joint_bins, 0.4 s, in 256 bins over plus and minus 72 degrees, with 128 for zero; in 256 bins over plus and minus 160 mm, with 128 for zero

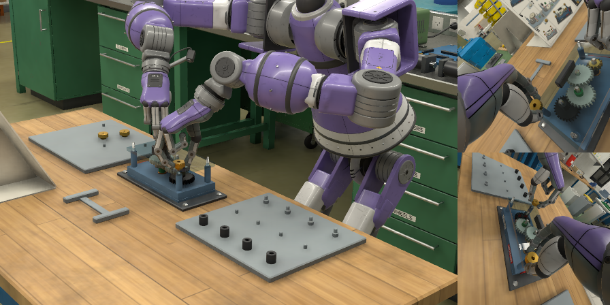R joints 122 54 -97 120 78 -49 19, 475 -87 96, 0 0 -100, 62 78 0, 18, tips 14 29 125, 24 62 125, 6 63 126, -10 44 55. L joints 106 45 -77 109 61 -66 37, 550 89 97, 0 0 -100, -87 48 0, 18, tips 16 -30 124, 24 -62 126, 6 -63 125, -10 -43 55. Torso joints 404. Base. Camera 1408 1310 662, -59 -73 -34, -78 63 1

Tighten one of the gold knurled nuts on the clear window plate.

125 115 132 142 87 81 226 8 129 132 127 128 126 128 128 127 128 128 128 128 126 123 135 99 185 130 23 7 128 128 128 128 128 128 127 129 128 128 128 128 128 128 128 128
